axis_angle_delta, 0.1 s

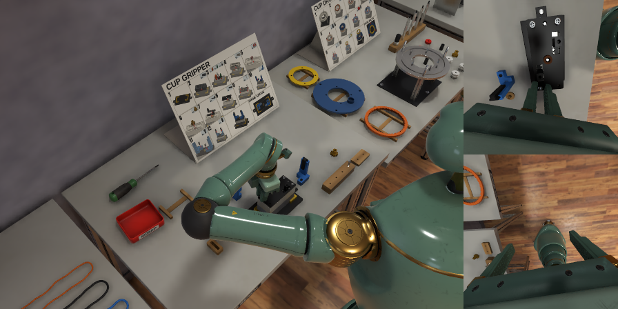R 330 -360 233, -1 0 -100, -77 -64 0, 110. L 387 317 99, 0 0 -100, -98 -18 0, 14. Base. Camera -325 598 1184, 62 -17 -76, -26 -97 0

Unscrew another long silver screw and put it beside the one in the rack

right position: 0.0 0.0 0.0
left position: 0.0 -0.1 0.0; rotation: 0.00 0.00 -1.00 26.9
base: 0.0 0.0 0.0
